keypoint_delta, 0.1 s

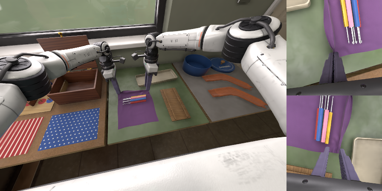R 25 440 416, -8 99 -14, -19 12 97, 28. L -161 472 401, 13 97 -19, 15 -20 -97, 2. Base. Head -10 52. Camera 496, 0 79 62, 100 0 0

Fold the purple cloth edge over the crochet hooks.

R499506518503493482501501491 L500500500499501504501499495 E500500
